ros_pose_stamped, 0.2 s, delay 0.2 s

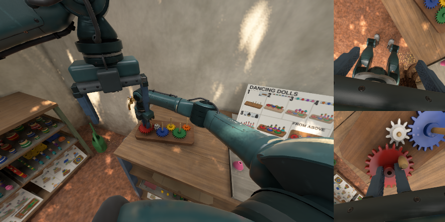R 587 -101 72, 0 0 -100, -90 -44 0, 21. L 352 -14 377, 0 0 -100, 0 -100 0, 110. Base. Camera 108 -34 550, 72 -30 -62, -39 -92 0
right_pose: {position: {x: 0.5866, y: -0.1006, z: 0.0718}, orientation: {x: 0.849, y: -0.528, z: -0.002, w: 0.001}}
right_gripper: {position: 0.0207}
left_pose: {position: {x: 0.3519, y: -0.0143, z: 0.3766}, orientation: {x: -1.000, y: 0.000, z: 0.000, w: 0.000}}
left_gripper: {position: 0.1100}
base: {forward: 0.0000, left: 0.0000, turn_left: 0.000}

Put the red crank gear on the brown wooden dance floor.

right_pose: {position: {x: 0.5868, y: -0.1013, z: 0.0684}, orientation: {x: 0.849, y: -0.528, z: -0.001, w: -0.001}}
right_gripper: {position: 0.0000}
left_pose: {position: {x: 0.3521, y: -0.0141, z: 0.3765}, orientation: {x: -1.000, y: 0.000, z: 0.000, w: 0.000}}
base: {forward: 0.0001, left: 0.0000, turn_left: 0.000}
